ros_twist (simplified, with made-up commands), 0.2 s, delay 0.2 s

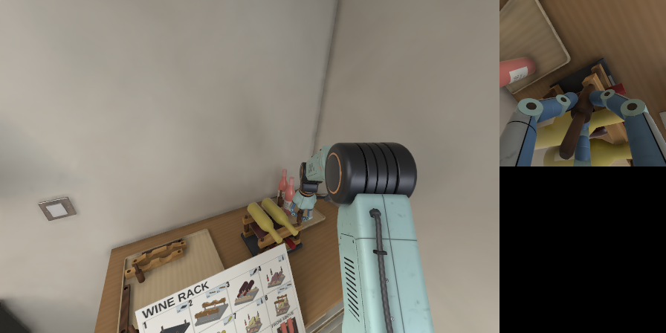R 507 -318 197, 21 -13 -97, -48 85 -22, 19, tips 0 -16 146, 16 9 147, -16 9 148. Base. Camera 50 168 743, 80 -41 -44, -45 -89 0

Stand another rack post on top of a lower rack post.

twist: {linear: {x: 0.001, y: 0.003, z: -0.025}, angular: {x: 0.00, y: 0.00, z: 0.00}}
gripper: {position: 0.004}
thumb: {thumb_x: 0.000, thumb_y: 0.000, thumb_z: 0.000}
index: {index_x: 0.000, index_y: 0.000, index_z: 0.000}
middle: {middle_x: 0.000, middle_y: 0.000, middle_z: 0.000}
cmd_vel: {linear: {x: 0.000, y: 0.000}, angular: {z: 0.00}}
